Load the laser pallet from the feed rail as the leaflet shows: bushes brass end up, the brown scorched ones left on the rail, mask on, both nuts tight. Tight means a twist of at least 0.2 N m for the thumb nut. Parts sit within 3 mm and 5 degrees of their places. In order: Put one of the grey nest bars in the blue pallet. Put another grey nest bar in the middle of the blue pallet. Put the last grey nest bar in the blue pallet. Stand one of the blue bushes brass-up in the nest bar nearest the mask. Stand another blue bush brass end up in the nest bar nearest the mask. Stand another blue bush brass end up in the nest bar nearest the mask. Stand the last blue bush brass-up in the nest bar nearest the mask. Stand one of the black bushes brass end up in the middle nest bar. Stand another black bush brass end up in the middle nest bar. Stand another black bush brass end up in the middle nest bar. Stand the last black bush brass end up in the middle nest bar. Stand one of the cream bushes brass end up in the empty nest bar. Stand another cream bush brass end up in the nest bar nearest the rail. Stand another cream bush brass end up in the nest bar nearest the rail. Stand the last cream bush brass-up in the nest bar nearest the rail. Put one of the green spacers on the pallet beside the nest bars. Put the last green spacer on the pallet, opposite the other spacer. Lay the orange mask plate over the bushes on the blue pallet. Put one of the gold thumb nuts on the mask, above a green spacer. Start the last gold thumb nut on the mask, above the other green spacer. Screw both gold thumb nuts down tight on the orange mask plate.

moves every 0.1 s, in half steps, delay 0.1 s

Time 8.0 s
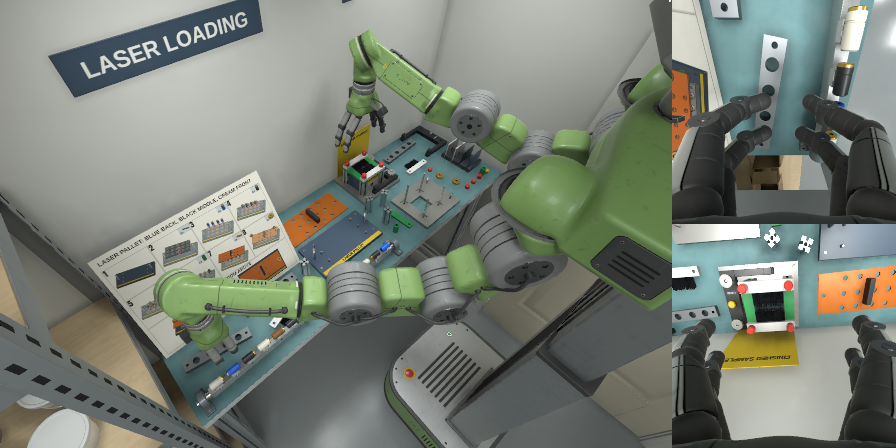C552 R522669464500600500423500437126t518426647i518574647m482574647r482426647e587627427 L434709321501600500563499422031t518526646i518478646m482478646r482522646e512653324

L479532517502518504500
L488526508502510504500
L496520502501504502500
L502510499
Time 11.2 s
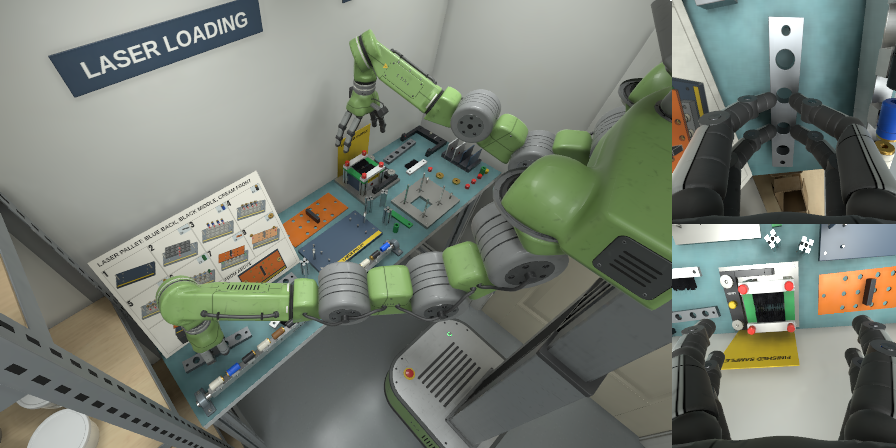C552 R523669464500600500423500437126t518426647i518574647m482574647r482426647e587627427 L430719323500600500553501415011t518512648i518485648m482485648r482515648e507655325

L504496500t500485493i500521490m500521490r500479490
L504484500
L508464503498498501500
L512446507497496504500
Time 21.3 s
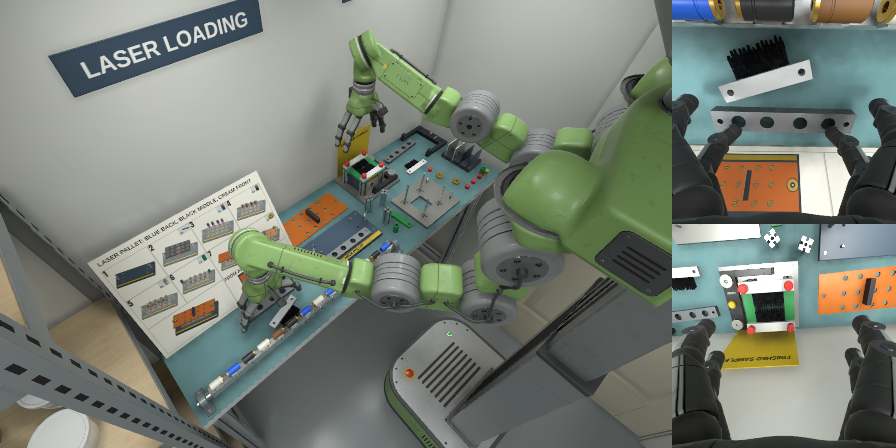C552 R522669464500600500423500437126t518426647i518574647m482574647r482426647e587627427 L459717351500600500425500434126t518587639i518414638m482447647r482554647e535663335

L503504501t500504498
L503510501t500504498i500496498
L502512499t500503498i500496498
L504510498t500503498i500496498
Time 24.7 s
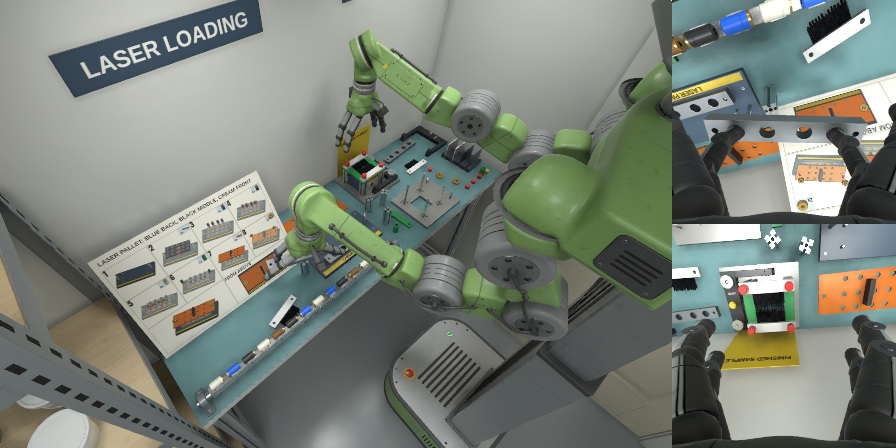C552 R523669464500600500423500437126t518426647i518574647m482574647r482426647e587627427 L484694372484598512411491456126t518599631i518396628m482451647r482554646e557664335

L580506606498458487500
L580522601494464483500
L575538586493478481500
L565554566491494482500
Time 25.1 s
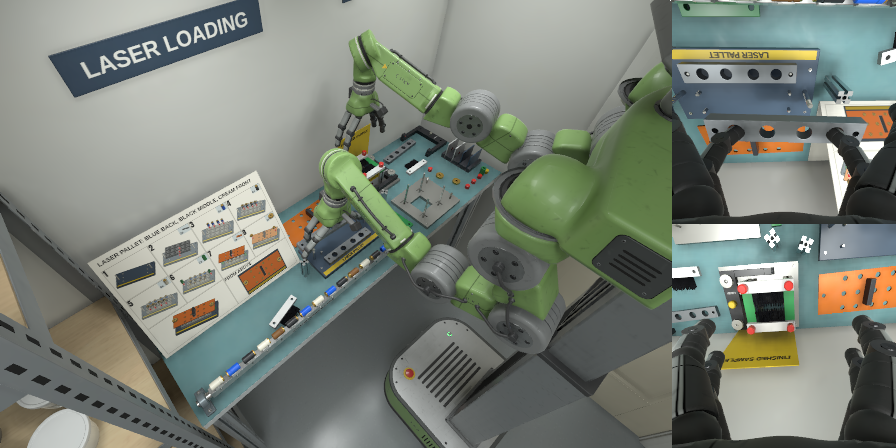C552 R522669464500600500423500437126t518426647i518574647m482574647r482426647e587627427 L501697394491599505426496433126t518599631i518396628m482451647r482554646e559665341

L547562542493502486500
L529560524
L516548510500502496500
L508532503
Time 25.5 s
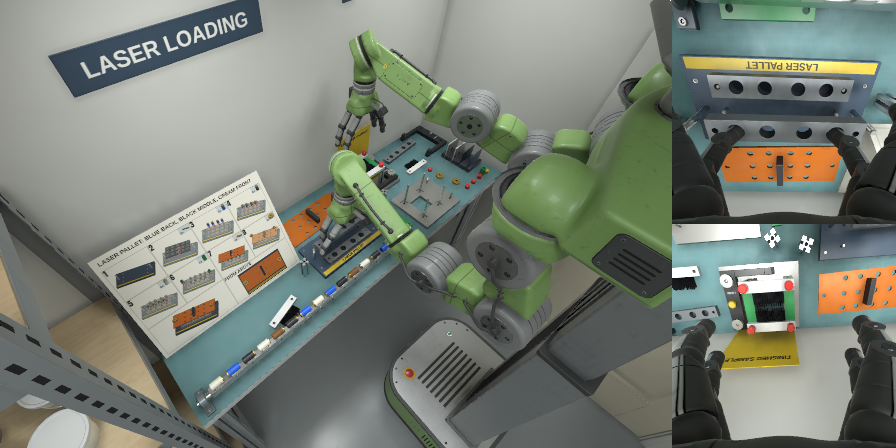C552 R522669464500600500423500437126t518426647i518574647m482574647r482426647e587627427 L509710403499600500426499433126t518599631i518396628m482451647r482554646e558669346

L503516501
hold
hold
hold
L506496499
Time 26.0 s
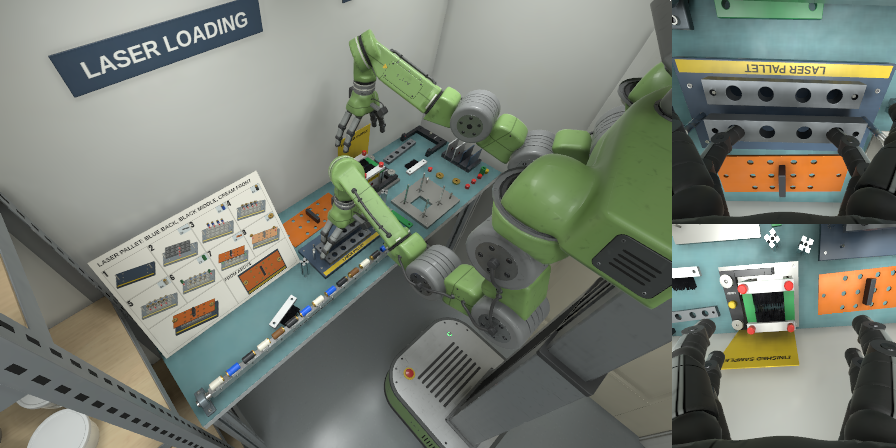C552 R522669464500600500423500437126t518426647i518574647m482574647r482426647e587627427 L510714403500600500426500433126t518599631i518396628m482451647r482554646e558672346

hold
L506498499
L504500500
L503504501e497494504
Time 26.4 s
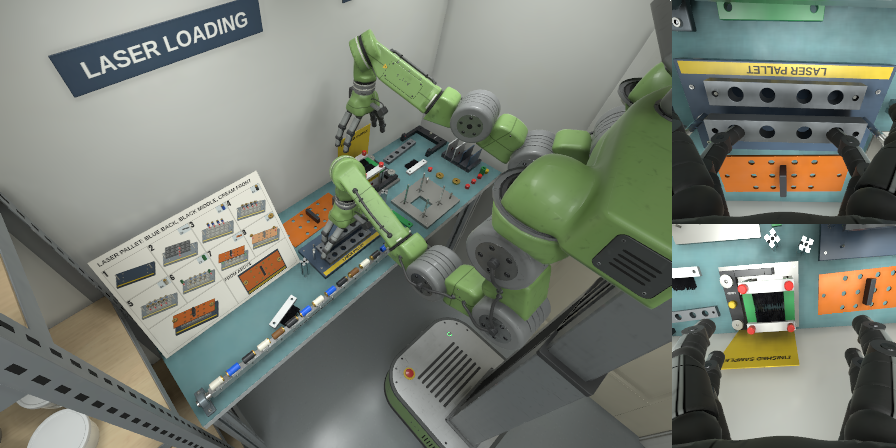C552 R522669464500600500423500437126t518426647i518574647m482574647r482426647e587627427 L510714403500600500426500433126t518599631i518396628m482451647r482554646e558672346

L502508499
L504512498500500500500
L502514499
L502512499
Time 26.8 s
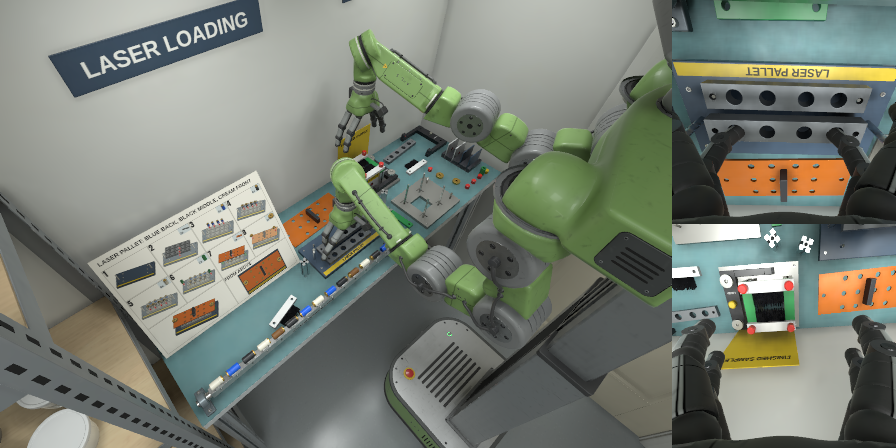C552 R522669464500600500423500437126t518426647i518574647m482574647r482426647e587627427 L510716403500600500426500433126t518599631i518396628m482451647r482554646e559672346

L502510499
hold
hold
hold
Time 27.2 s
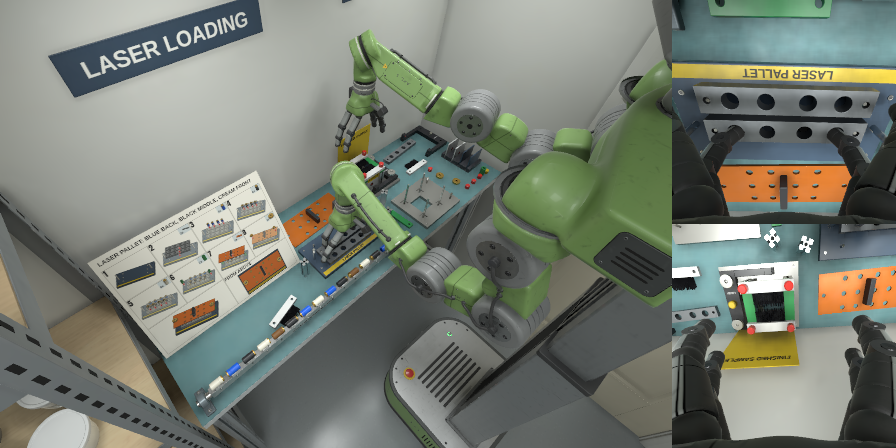C552 R522669464500600500423500437126t518426647i518574647m482574647r482426647e587627427 L510718403500600500426500433126t518599631i518396628m482451647r482554646e559674346

hold
hold
L502500499
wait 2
Lm500492500r500501501
Lm500490499
Lm500488499r500501501
L504500498m500488498
Lm500488498r500501499
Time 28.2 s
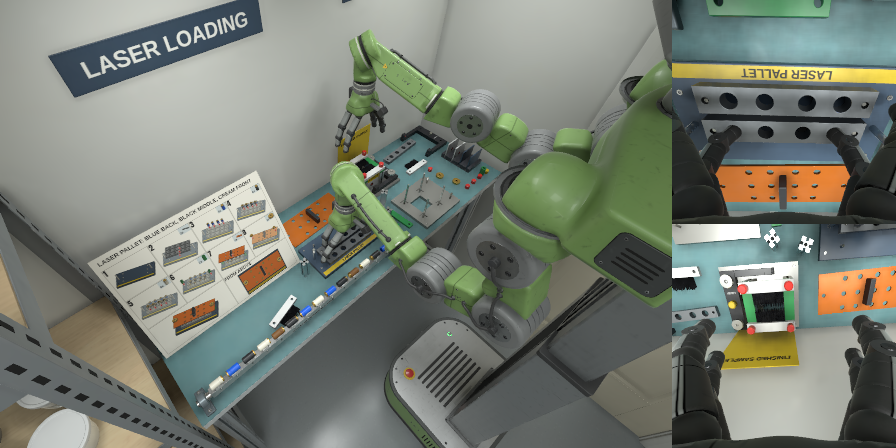C552 R522669464500600500423500437126t518426647i518574647m482574647r482426647e587627427 L510718403500600500426500433126t518599631i518396628m482447647r482554647e559674346

hold
Lm500488498r500503498
Lm500489498r500504498
Lr500505498
Lm500490498r500507499
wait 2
L505492502m500500501r500501501
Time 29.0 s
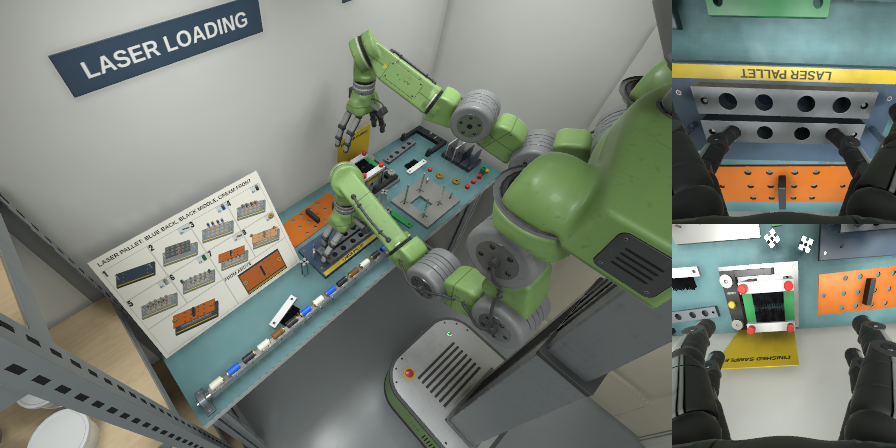C552 R522669464500600500423500437126t518426647i518574647m482574647r482426647e587627427 L510718403500600500426500433126t518599631i518396628m482446647r482554646e559674346

L504482500r500499502
L504472500r500497502
L503468501m500500499r500499501
L503478501m500500499
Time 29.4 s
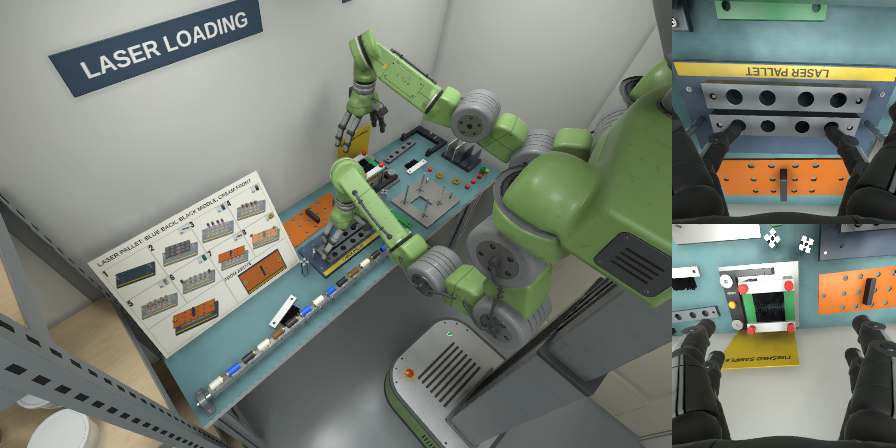C552 R522669464500600500423500437126t518426647i518574647m482574647r482426647e587627427 L510714403500600500426500433126t518599631i518396628m482446648r482553647e559672346

L502492499r500501499
hold
hold
R513496509500498500500t500503500i500498500m500498500r500502500 L502492499t500482512i500527517m500502500r500498500
R525494524500492500500t500508500i500492500m500492500r500508500 L501482497t500467516i500538519m500508500r500493500
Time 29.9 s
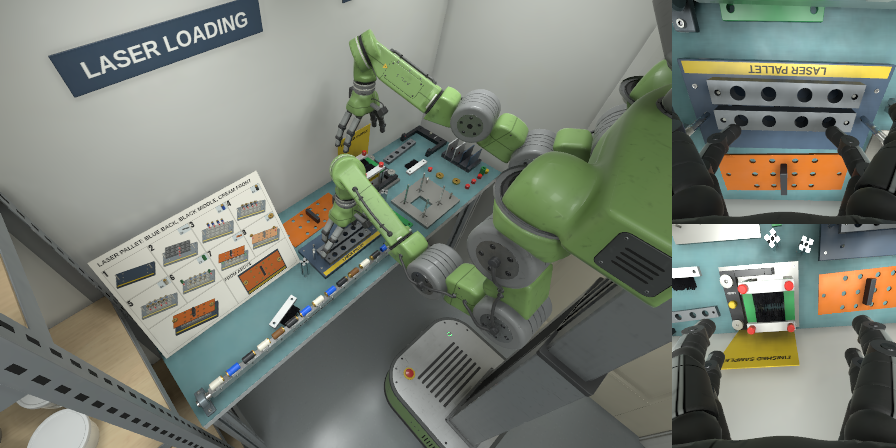C552 R522669464500600500423500437126t518426647i518574647m482574647r482426647e587627427 L510713403500600500426500433126t518599631i518396628m482446647r482554647e558671346

R533494535500484500500t500512500i500488500m500488500r500512500 L497468493502500499500t500467513i500538515m500512500r500488500
R538496542502474499500t500510500i500489500m500489500r500511500 L489460486504500500500m500512500r500488500
R542500544502464499500t500508500i500489500m500489500r500511500e517500521 L464462466512500501500t500490501i500514501m500512500r500488500
R542506544503458496500t500506500i500489500m500489500r500511500e515504522 L442468446517500503500t500495500i500512500m500512500r500488500
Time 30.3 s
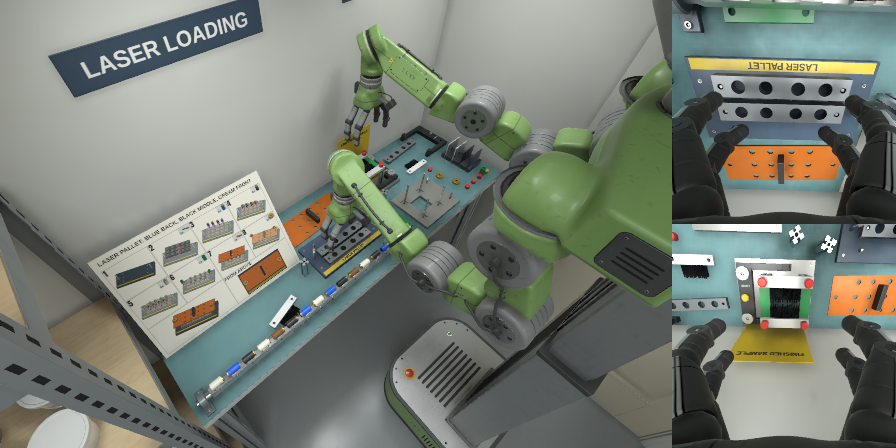C552 R528668471501600501431501428108t518438647i518562647m482562647r482438647e590626430 L509707402500600502426501433112t518564647i518436647m482457647r482544647e558667346

R543514543503456496500t500505500i500489500m500489500r500511500e517516521 L424474430519498506500t500494500i500512500m500512500r500488500e493500486
R544520541503456496500t500505500i500489500m500489500r500511500e511512513 L413476422517494507500t500492500i500511500m500512500r500488500e479502475
R547530537503456496500t500507500i500489500m500489500r500511500 L412474418511490508500t500488500i500512500m500507500r500490500
R551538535505458496500t500508500i500489500m500489500r500511500 L410470419503490507500t500486500i500512500m500505500r500495500
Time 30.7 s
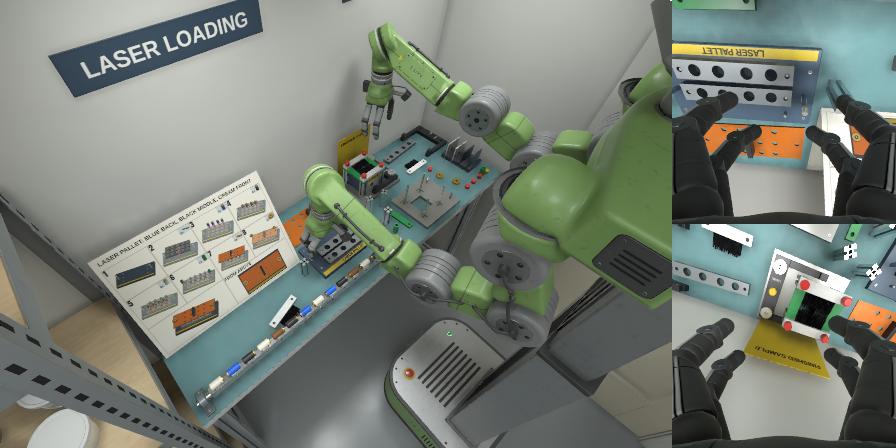C552 R537671481502600502459503409088t518445647i518549647m482549647r482451647e595628434 L492700388497599515427508432090t518556647i518450647m482470647r482530647e555667340

R552546535505460496500t500509500i500489500m500489500r500511500 L411464421495494504500t500486500i500512500m500504500r500496500
R549550532503462496500t500509500i500488500m500488500r500512500 L412464425487498500500t500488500i500512500
R549552532503462496500t500509500i500488500m500488500r500512500 L417470429483502497500t500488500i500512500
R546554531504460498500t500508500i500494500m500494500r500506500 L424476435482506495500t500488500i500512500
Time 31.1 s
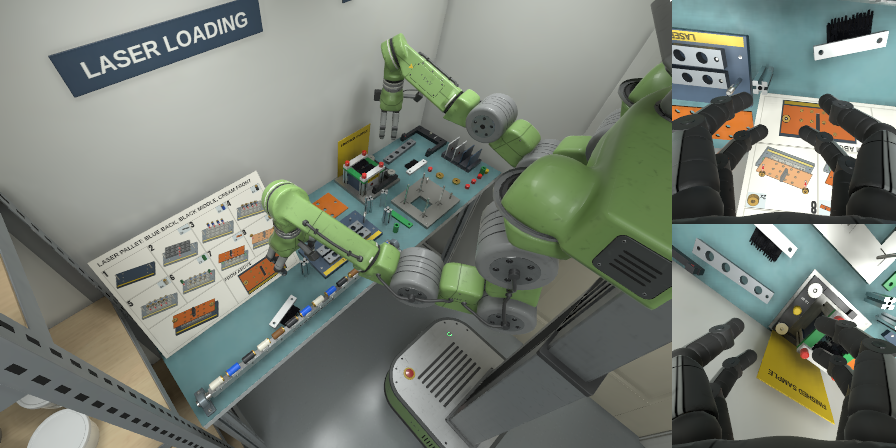C552 R548681489504600506489506401064t518456647i518536647m482536647r482464647e602635435 L472694370495599513430506429059t518539647i518464647m482476647r482524647e543661338

R544554532502460499500t500511500i500495500m500495500r500505500 L436486446484508494500t500488500i500505500
R543552534500460500500t500512499 L451498459485506496500t500494500i500505500
R538550537498458501500t500503499i500492498m500491498r500509498 L470508475490504498500t500498499m500502499r500498499
R534548539496458502500t500502500i500499500m500499500r500501500 L488514488494504501500t500496498i500509498m500507498r500493498
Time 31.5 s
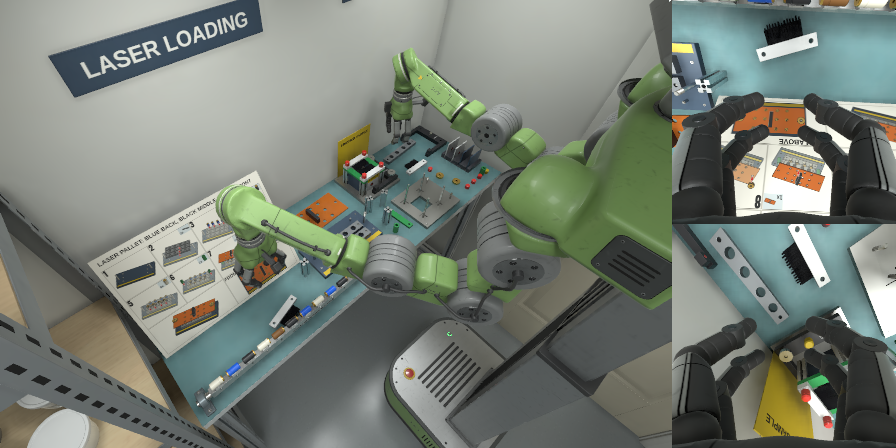C552 R557693497502600508520507402044t518469647i518528647m482528647r482472647e608642436 L457691358500600502427501432036t518525647i518473647m482477647r482523647e529651338

R531546541496458500500t500502500i500497499m500497499r500503499 L498512496t500498500i500502500m500499500r500501500
R528544540496458500500t500509499i500492498m500492498r500508498 L503502501498500501500m500498501r500502501
R523540538496460502500t500503500i500502500m500502500r500498500
R518538533496464500500
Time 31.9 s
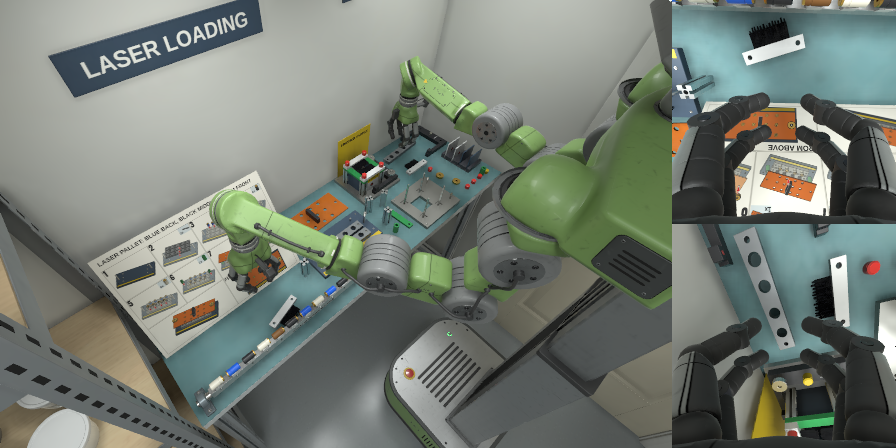C552 R563704506501600504551503414034t518473646i518523646m482523646r482477646e611644442 L455694356500600499425500433029t518523646i518478646m482478646r482521646e528651338

R513536527496470500500
R510532520496478502500
R508524512498488501500
R504516505500494500500
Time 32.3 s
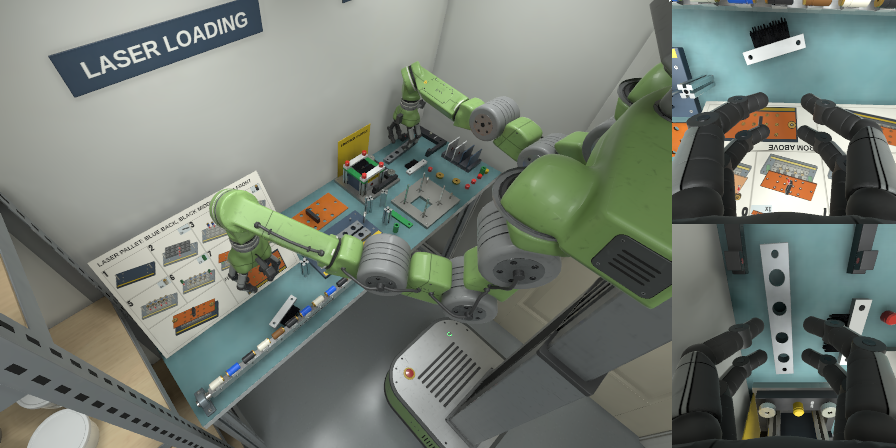C552 R566713512500600500569500428037t518474647i518527646m482526646r482474646e610644449 L455694356500600499426500433030t518523647i518477647m482477647r482523647e528651339

R503508501
Re501530497
R503500496
R503500496
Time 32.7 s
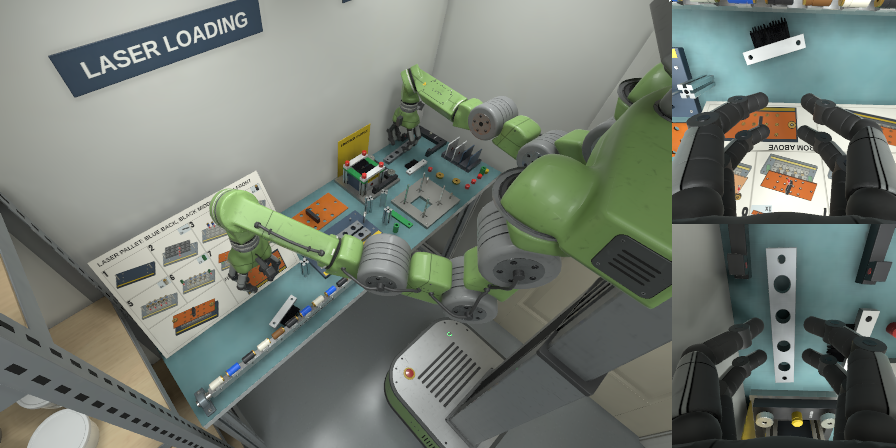C552 R566715513500600499571500430037t518474647i518527646m482527646r482473646e610645450 L455694356500600499426500433030t518523647i518477647m482477647r482523647e528651339

R502500499t500503500i500498500m500498500r500502500
R501510497t500505500i500495500m500495500r500505500
R500520496t500505500
R501520497503500501500t500505500i500496500m500495500r500505500
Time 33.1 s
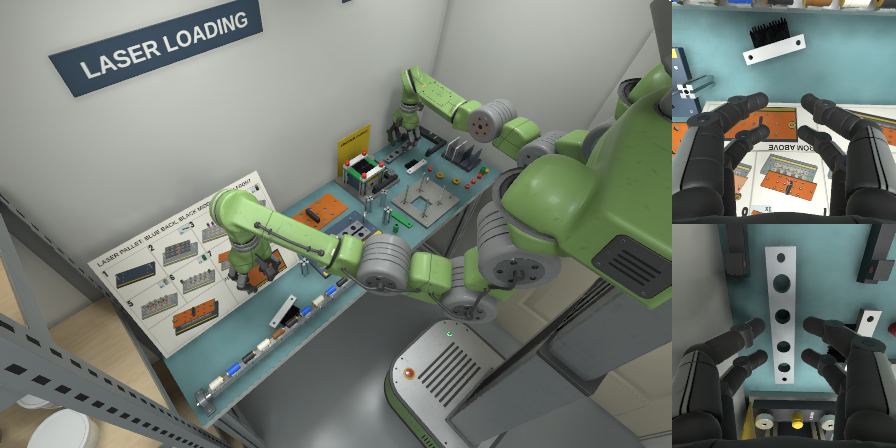C552 R566716513500600499571499430033t518476647i518525646m482525646r482475646e610647449 L455694356500600499426500433030t518523647i518477647m482477647r482523647e528651339

R502514499t500505500i500496500m500495500r500505500
R502508499t500505500i500496500r500505500
Rt500505500i500496500m500495500r500505500
R504500498t500499500i500496500m500495500r500505500
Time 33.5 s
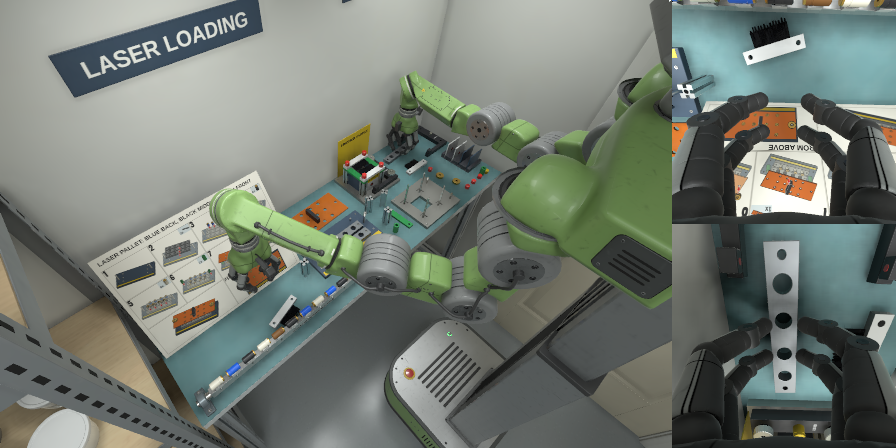C552 R566720513500600501571500430022t518482647i518520646m482519646r482481646e610648449 L455694356500600499426500433030t518523647i518477647m482477647r482523647e528651339

Rt500499500i500495500m500501500r500505500
Rt500503499i500497499m500497499r500503499
Rt500508498i500492497m500491497r500509497
Rm500490497
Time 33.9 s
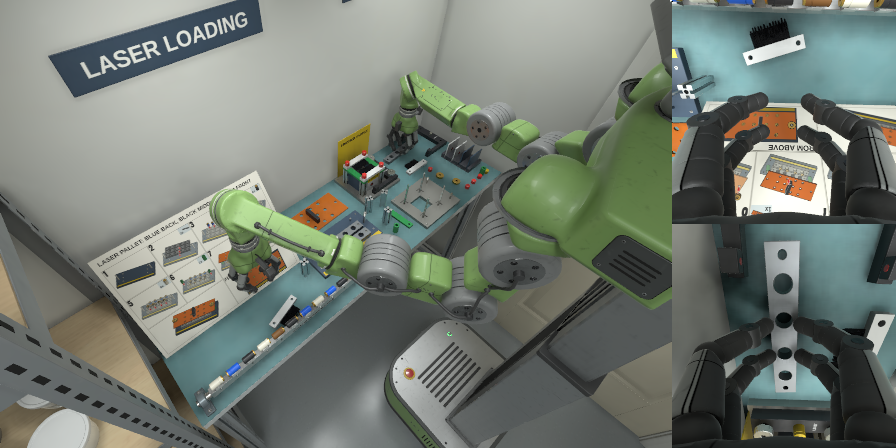C552 R566720513500600501571501430016t518484646i518517646m482517646r482484647e610648449 L455694356500600499426500433030t518523647i518477647m482477647r482523647e528651339

Rt500506498i500492497m500491497r500509497
Rt500505498i500491497m500490497r500510496
R504494498t500506497i500489496m500488496r500512495
R503484496t500507497i500488495m500487495r500513494
R503466496t500508497i500487495m500486494r500515494
R500450491501502502500t500509496i500485494m500484493r500516493
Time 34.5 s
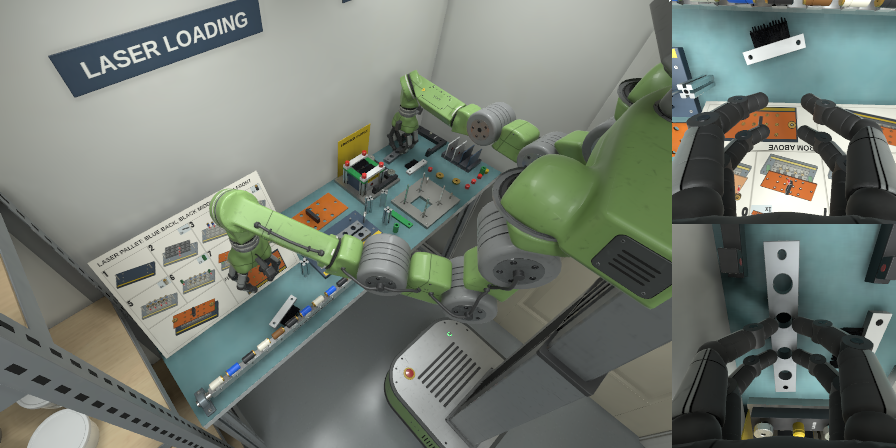C552 R566718513500600501571500430012t518488645i518516646m482516646r482485646e610648449 L455694356500600499426500433030t518523647i518477647m482477647r482523647e528651339

R498430481505506506500t500510496m500483493r500517493e507506479 Le496498502
R492416466510508511500t500511495i500483493m500482492r500518492
R485410445513512514500
R475410425517516516500
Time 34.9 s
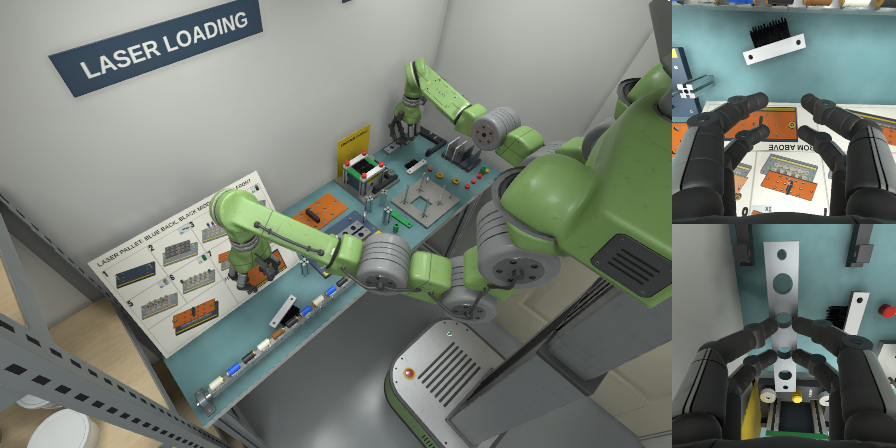C552 R565705509495600505568507427012t518488646i518516646m482516646r482485646e613649443 L455694356500600499426500433030t518523647i518477647m482477647r482523647e528651339

R467420409519518517500
R462434398521518516500
R457450392519514511500
R450464388514510506500
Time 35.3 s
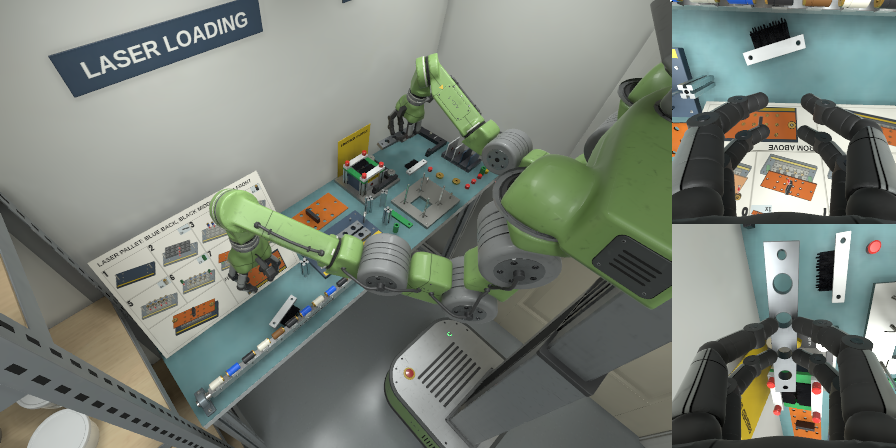C552 R557687491484596522556527422012t518488646i518516646m482516646r482485646e617656425 L455694356500600499426500433030t518523647i518477647m482477647r482523647e528651339

R446478388510506502500
R443492388507500497500
R441504388501496493500
R440512391497496493500
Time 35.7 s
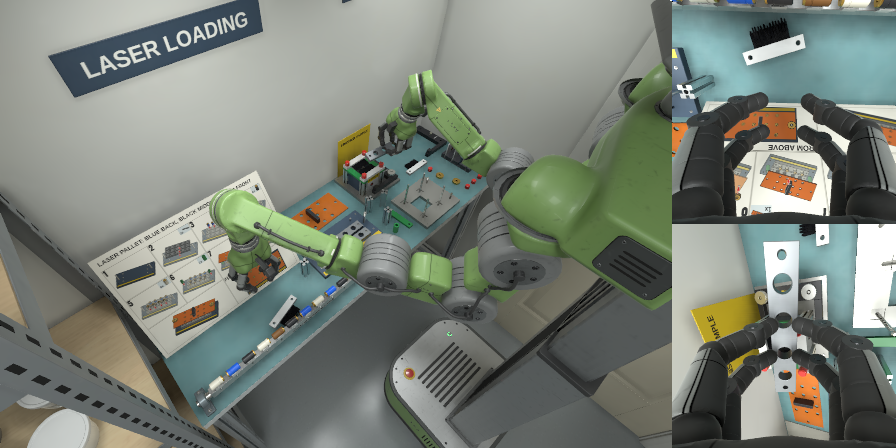C552 R545682467483593532552536423012t518488646i518516646m482516646r482485646e615658411 L455694356500600499426500433030t518523647i518477647m482477647r482523647e527651339

R436520395494494492500
R433526399490492489500
R431532404487492491500
R429538410482492491500
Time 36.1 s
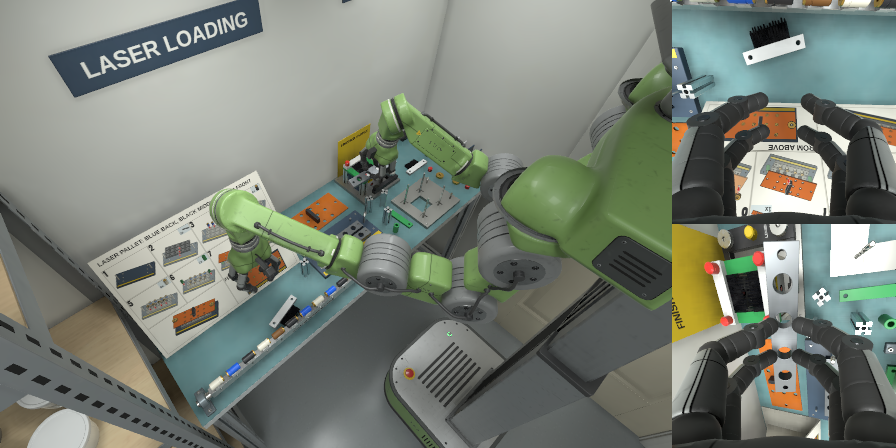C552 R531687443490595528558529424012t518488646i518516646m482516646r482485646e606656404 L455694356500600499426500433030t518523647i518477647m482477647r482523647e528651339

R426544416480492492500
R424546421479492493500
R431550431478494495500
R439550443480494496500
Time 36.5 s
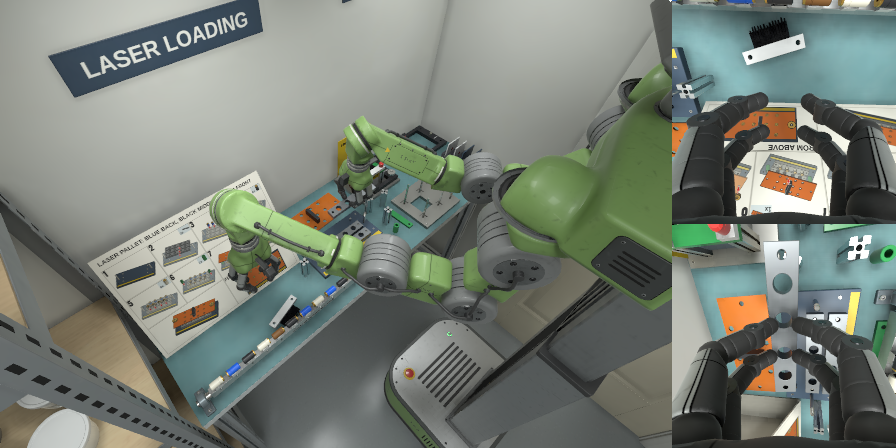C552 R514697424497599514564513424012t518488646i518515646m482515646r482485646e590652401 L455694356500600499426500433030t518523647i518477647m482477647r482523647e528651339

R453550458483496497500e452478501 Le496498502
R467544469487498500500
R483536484492498502500
R493526495495498503500
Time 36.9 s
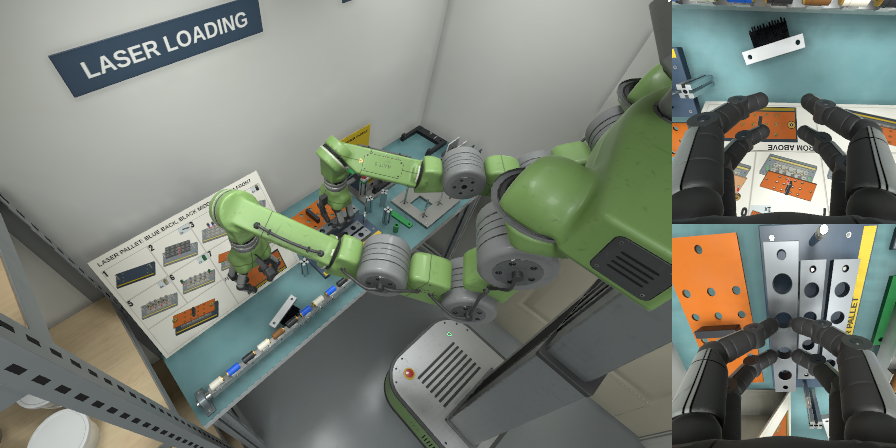C552 R503708413501600502566501425012t518488646i518515646m482515646r482485646e579648400 L455694356500600499426500433030t518523647i518477647m482477647r482523647e528651339

R500512500
R503502501
hold
hold
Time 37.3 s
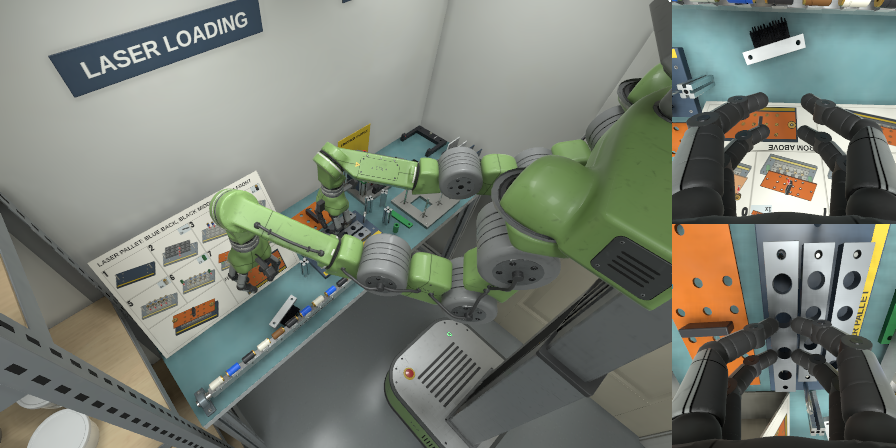C552 R501712412500600500567500426011t518488646i518515646m482515646r482485646e578648401 L455694356500600499426500433030t518523647i518477647m482477647r482523647e528651339

hold
hold
R507496501
hold
hold
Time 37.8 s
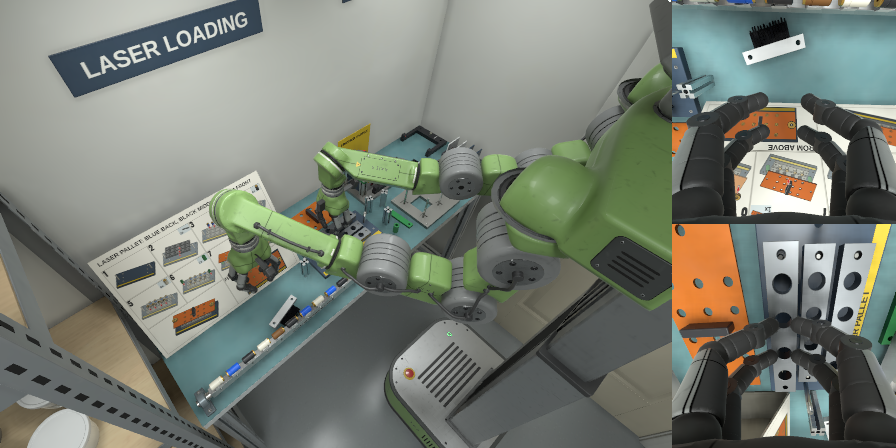C552 R502712413500600500567500426011t518488646i518514646m482515646r482485646e578649401 L455694356500600499426500433030t518523647i518477647m482477647r482523647e528651339

hold
R503494501501502502500
R500494500504502503500
hold
R504500498 L504498498
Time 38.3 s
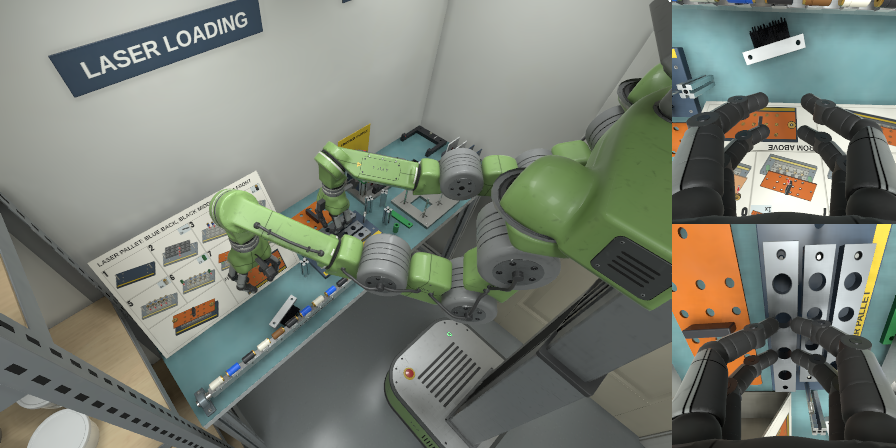C552 R501712413499600501566501425011t518488646i518514646m482515646r482485646e579649401 L455694356500600499426500433030t518523647i518477647m482477647r482523647e528651339

R504504500
R504508500
R504512500t500507498i500491496m500490496r500510496
R504514500t500494503i500506504m500506504r500494504
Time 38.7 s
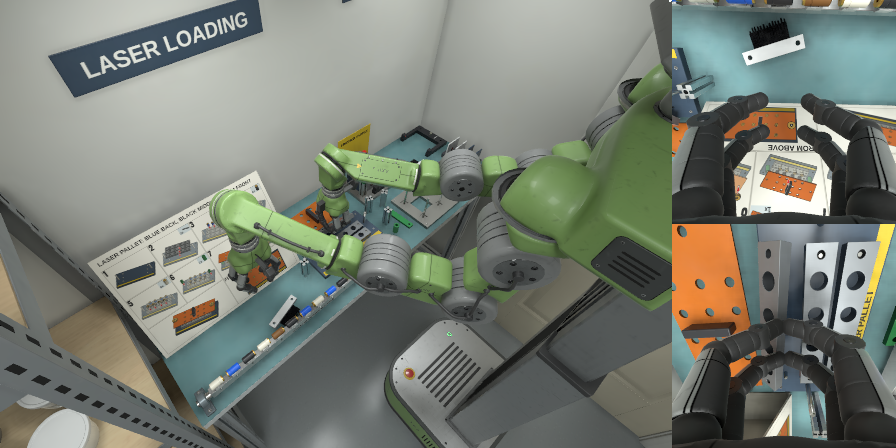C552 R501713413499600501566502425000t518494643i518506642m482506642r482494642e579650400 L455694356500600499426500433030t518523647i518477647m482477647r482523647e528651339

R504514500t500497503i500503504m500503504
R505518497t500499503r500492504
Ri500498501m500498501
R508514498t500499500i500499500m500496500
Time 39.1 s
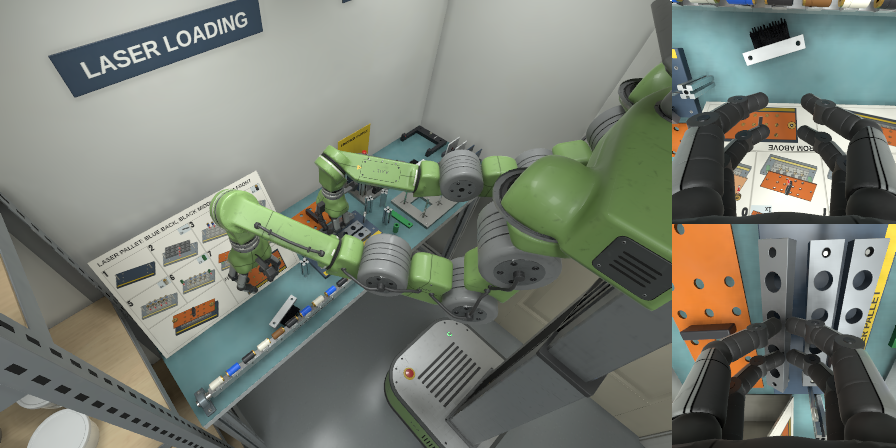C552 R501714413498600501566502425003t518491646i518509646m482510646r482491644e579651401 L455694356500600499426500433030t518523647i518477647m482477647r482523647e528651339

Ri500501500m500496500
R503498501500500500500t500503499i500498500m500499500r500502500
Rt500509497i500491496m500493496r500510496
Rt500514494i500483492m500485492r500517492
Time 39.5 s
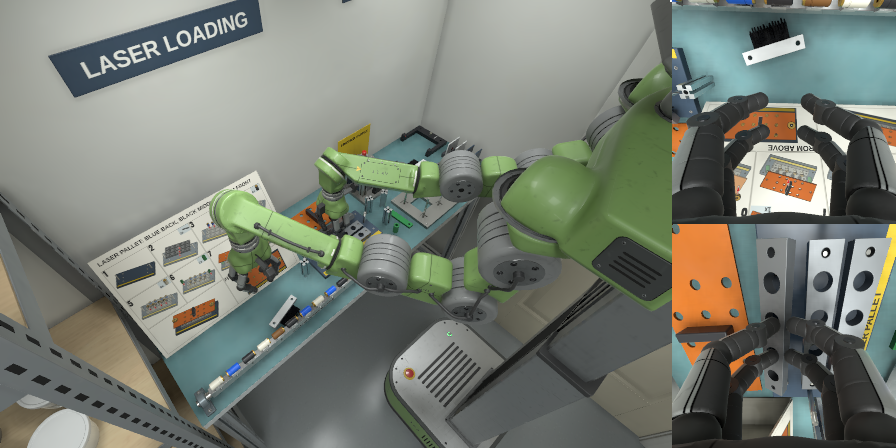C552 R501715413499600502566502425005t519489647i518510647m482508647r482487647e578651400 L455694356500600499426500433030t518523647i518477647m482477647r482523647e528651339

Rt500515493i500479490m500481490r500518492
Ri500480490m500483491r500515493
Rt500508496i500487494m500492496r500507497
Rt500500501i500497498m500498499r500503498
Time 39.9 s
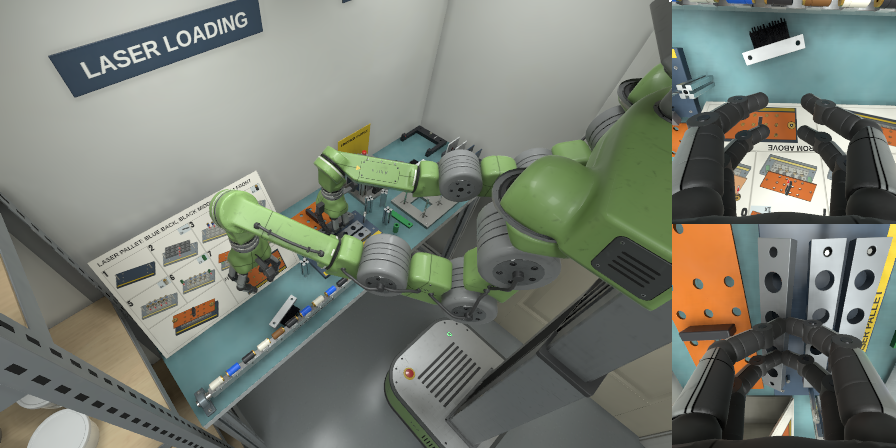C552 R501715413499600502566502425000t519497644i518505645m482502644r482492645e578650401 L455694356500600499426500433030t518523647i518477647m482477647r482523647e528651339

R504500498t500494502i500504501m500505501r500499500
R504496498t500488502i500510501m500512502r500491501
R504494500t500481502i500514501m500517502r500485501
R504488500t500475501i500518501m500520502r500480501
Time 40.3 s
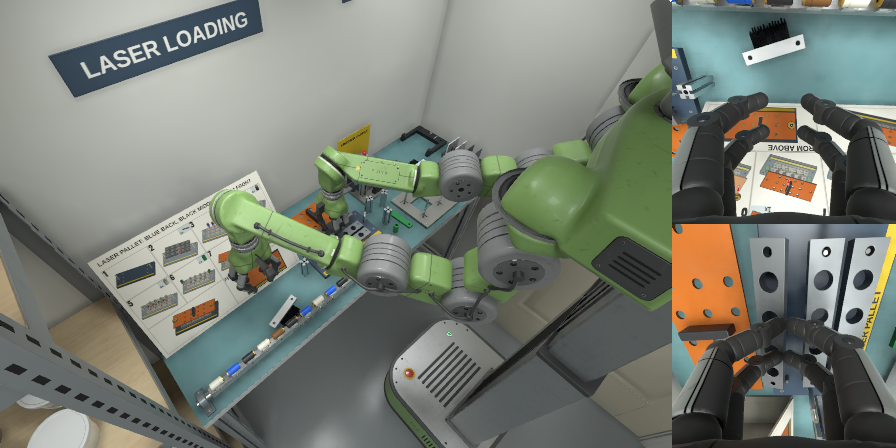C552 R501714413499600502566502425002t519492645i518510646m482507645r482489645e578650400 L455694356500600499426500433030t518523647i518477647m482477647r482523647e528651339

R504480500t500478500i500519501m500520501r500478501
R504474498t500483499i500519500m500520500r500479500
R504470498t500486500i500519500m500520500r500481500
R501476502500488500500t500486500i500519500m500520500r500482500
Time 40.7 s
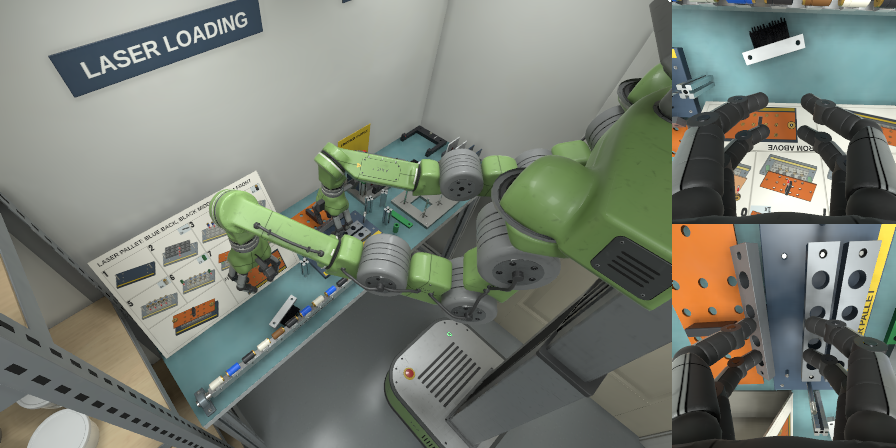C552 R501711413499600502566502425051t519464646i518531647m482531647r482465647e579649400 L455694356500600499426500433030t518523647i518477647m482477647r482523647e528651339

R500488504502472499500t500486500i500517500m500517500r500484500
R499496507502466499500r500491500
R499498507502464499500t500495500r500497500
R499496507502464499500
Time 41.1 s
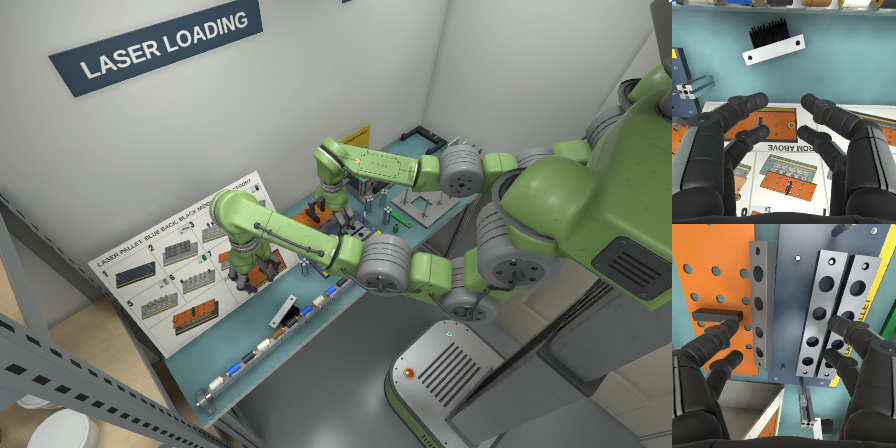C552 R500708414499600502578502437088t519448646i518552647m482552647r482446647e578647401 L455694356500600499426500433030t518523647i518477647m482477647r482523647e528651339

R498496505502466499500
R498498505502466499500
R498498505502464499500
R500498504501464497500
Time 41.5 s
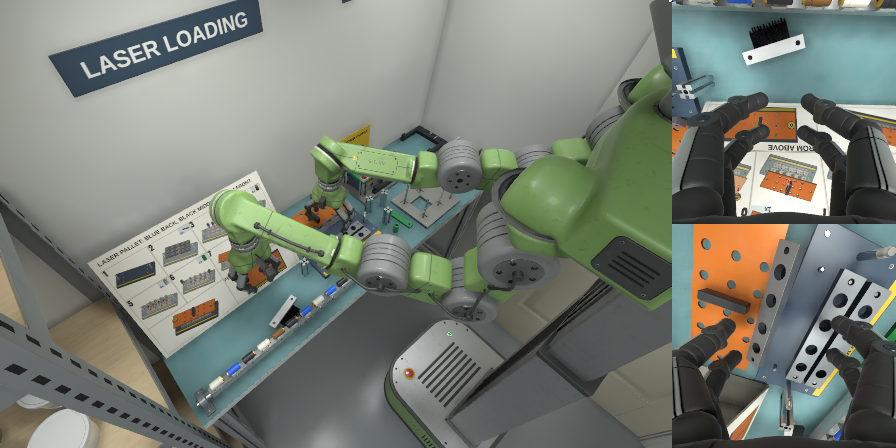C552 R499708415499600503592502461091t519446646i518553647m482553647r482446647e576644401 L455694356500600499426500433030t518523647i518477647m482477647r482523647e528651339

R499498507502466499500e493494503
R499500507502466499500
R501500506502464499500
R500498504500464500500
